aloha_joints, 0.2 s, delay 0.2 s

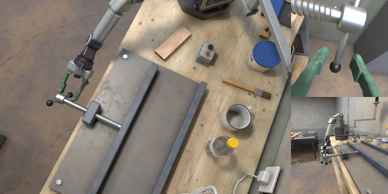R joints -13 99 44 -48 -28 27, 641 226 889, 68 52 -51, 63 -78 5, 41. Camera 532 578 1949, -14 -22 -96, -94 34 6
[-0.226, 1.727, 0.776, -0.829, -0.496, 0.477, 0.41]

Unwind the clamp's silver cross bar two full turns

[-0.231, 1.492, 1.046, -0.690, -0.618, 0.358, 0.41]
